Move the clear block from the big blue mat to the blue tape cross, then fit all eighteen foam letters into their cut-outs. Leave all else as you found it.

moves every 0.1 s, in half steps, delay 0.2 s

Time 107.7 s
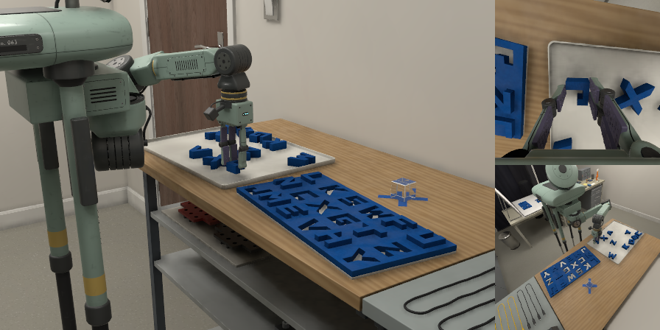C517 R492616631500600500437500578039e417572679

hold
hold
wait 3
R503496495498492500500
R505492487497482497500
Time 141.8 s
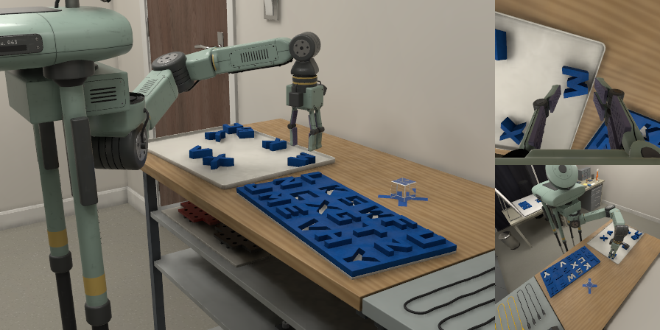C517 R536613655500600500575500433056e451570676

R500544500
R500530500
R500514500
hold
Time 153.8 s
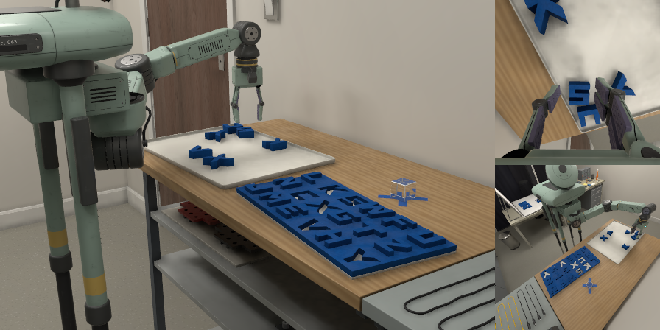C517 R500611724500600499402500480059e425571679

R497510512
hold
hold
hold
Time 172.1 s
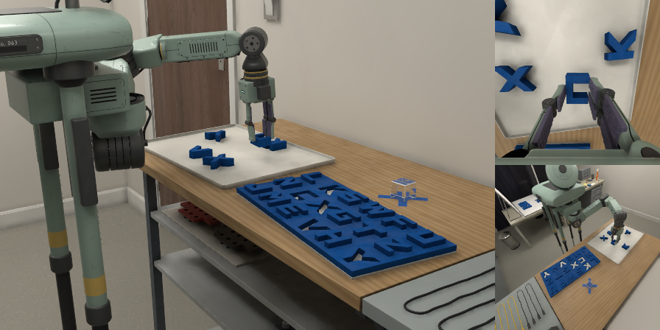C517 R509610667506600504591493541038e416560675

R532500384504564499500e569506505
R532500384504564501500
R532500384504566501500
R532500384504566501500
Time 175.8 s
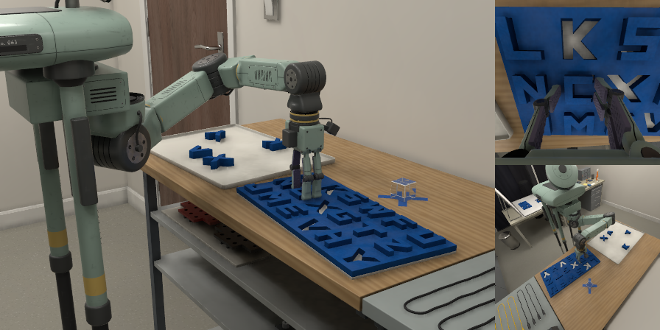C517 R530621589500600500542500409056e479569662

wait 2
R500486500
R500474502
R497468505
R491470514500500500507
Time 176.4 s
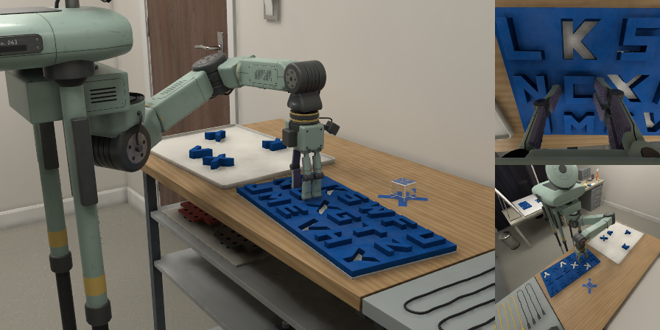C517 R530620589500600500542500409056e479569662

R478470536
R463472557500498500500
R447480580e419512550
R438490593e403526556
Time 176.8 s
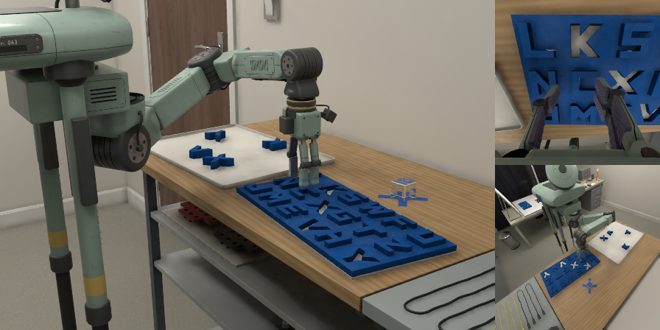C517 R528613592500600500542500409061e475566664

R435496600500498502500e381502547
R437498601e373494537
R434500602e377508530
R434502602500498500500e371502516
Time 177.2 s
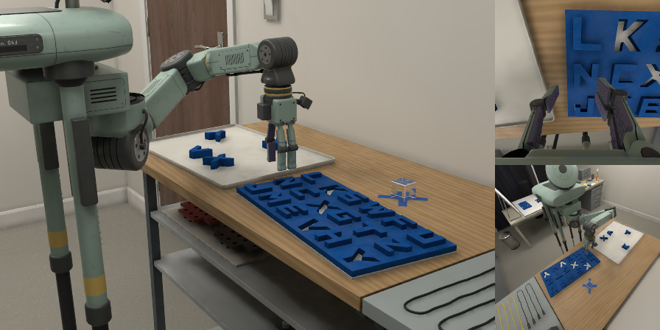C517 R516610611500600500543499410063e454568675

R434502604500496500500e370498506
R434500602e373490492
R437500599502498502500e388498487
R437502597502498502500e400498480
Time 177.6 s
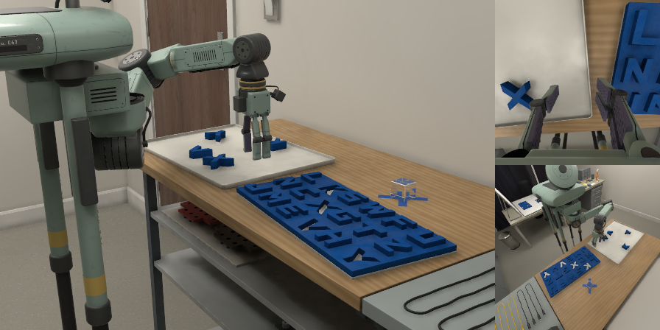C517 R502610634501600499545499411063e425569679

R447506582e413492477
R457510566e435496479
R474512541502498500500e465508490
R487514524
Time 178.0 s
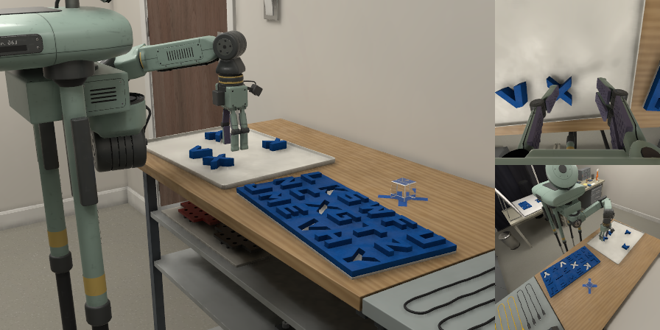C517 R489611654500600499546499411063e402568675

R496508509
hold
R500500500
hold
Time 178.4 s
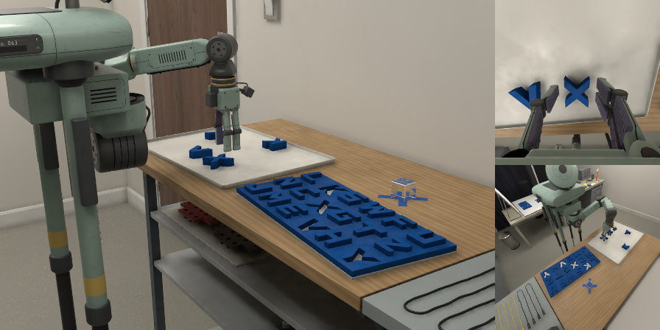C517 R485613660500600500547500412063e397570674

R500504500
R502520500
R502538500
R500538500
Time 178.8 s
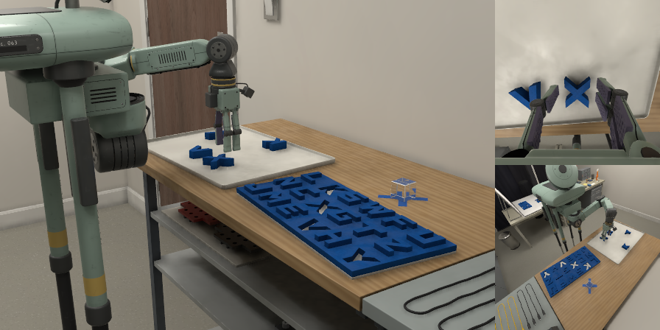C517 R485613660500600500547500412063e397570674

R500526500
R500514500
hold
hold
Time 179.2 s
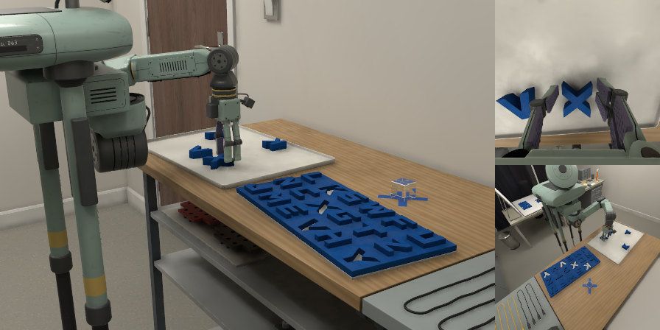C517 R485621660500600500547500412063e397573674

R500500500500500500475
hold
hold
hold
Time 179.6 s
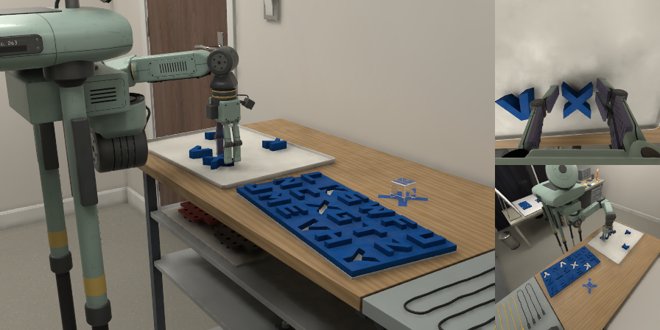C517 R485621660500600500547500412060e397574674

hold
hold
hold
hold
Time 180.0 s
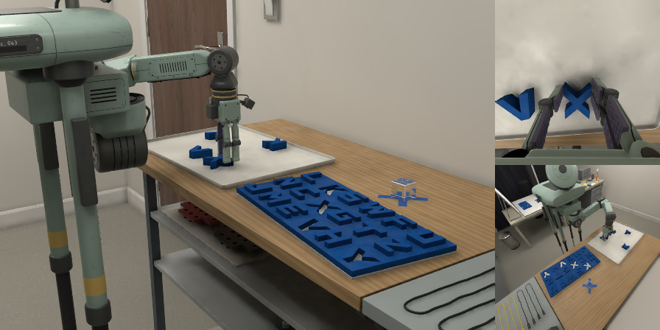C517 R485621660500600500547500412044e397574674

R500500500
R500498500
R500492500500500500497
R500478500500500500496
R500468500500500500508
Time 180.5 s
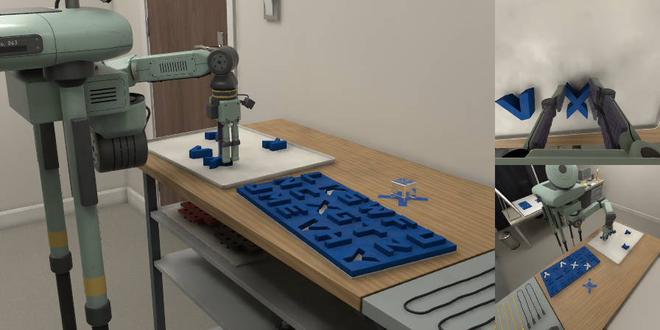C517 R485621660500600500547500412039e397573674

R500468500
R500474500500500500490
R500486500500500500497
hold
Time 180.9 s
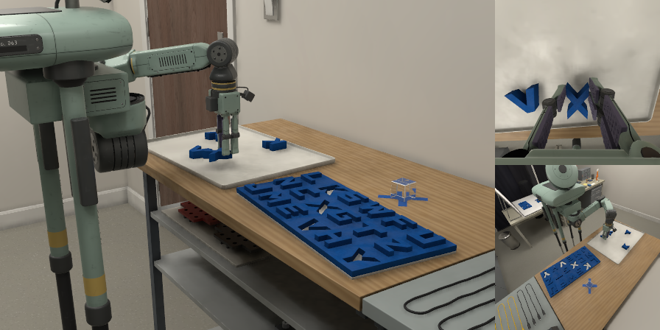C517 R485615660500600500547500412038e397571674

R500500500
hold
hold
hold
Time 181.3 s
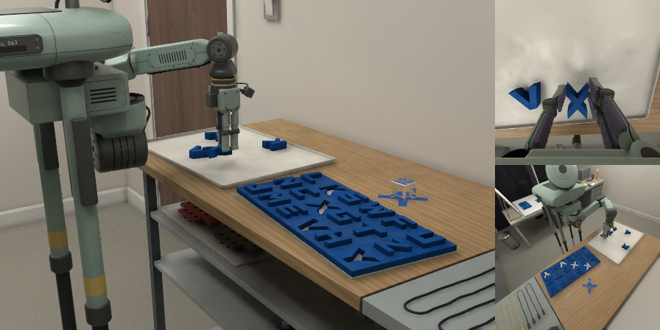C517 R485613660500600500547500412037e397570674

R507492489500506500500
R516486475500514500500
R526486455500524502500
R539490435500532502500
R552494413500542500500
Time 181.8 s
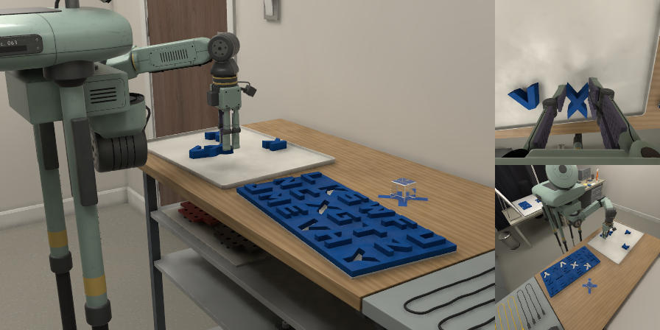C517 R486612657500600500542500409037e399569674

R559498400498548500500
R562500395498550500500
R562500397500550500500
R563500393498550498500
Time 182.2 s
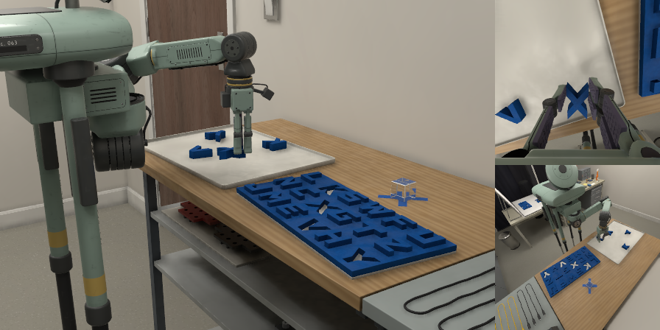C517 R497610640499600500514500401037e416566677

R562500395498550498500
R562500397498550500500
R564500395498550500500e627498465
R564500395498550500500e625502456
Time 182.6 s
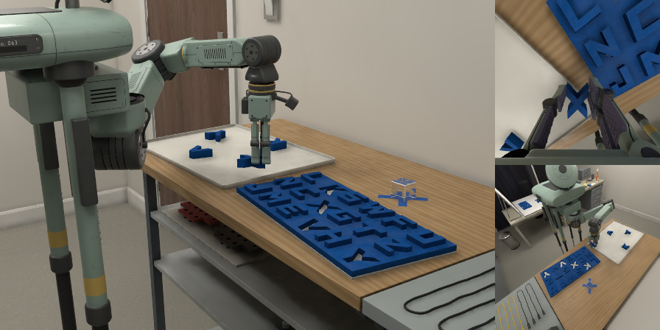C517 R508610620500600500482500402037e442562675

R562500395498550498500e619502445
R563500393498552498500
R564502395500550498500
R564504395500550498500
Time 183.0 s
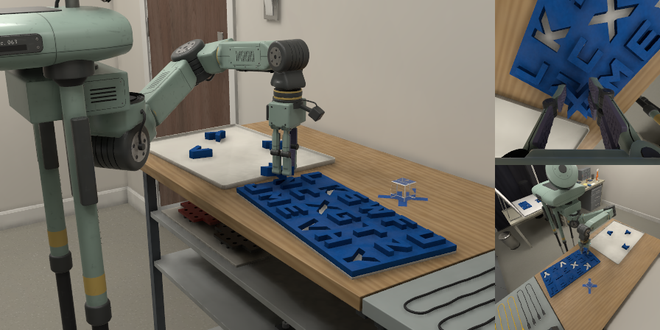C517 R523610595499600500443500418037e469562666

R562508397498550498500
R551516417498542500500
R541524437498532500500
R524526466498518498500
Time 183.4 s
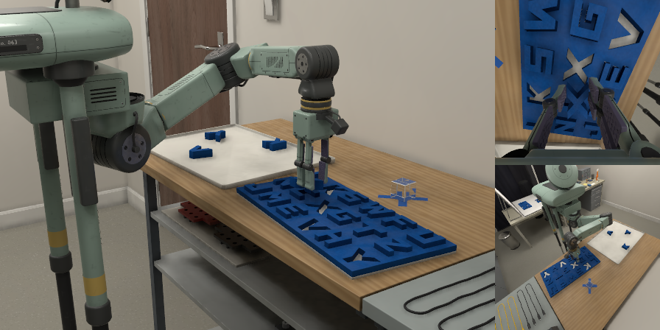C517 R536611573499600501417500444037e490563649

R508524492498508498500
R500514502
R500506502
hold
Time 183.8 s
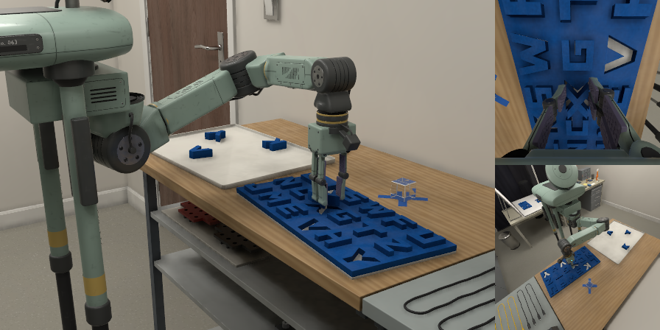C517 R542616564499600500409500459037e498566641

hold
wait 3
R500504502
hold
R500504500
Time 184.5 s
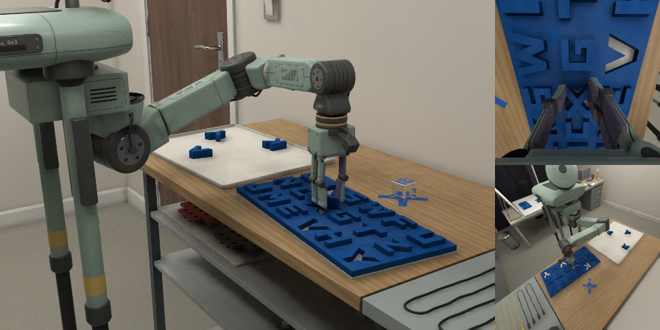C517 R542617564500600500409500458037e497566642

R500502500500500500513
hold
hold
hold
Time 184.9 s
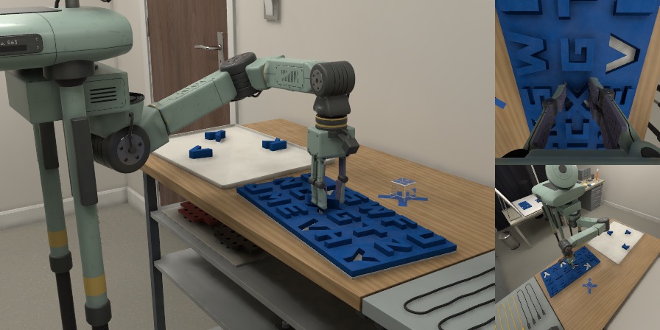C517 R542618564500600500409500458037e497567642

hold
hold
hold
hold
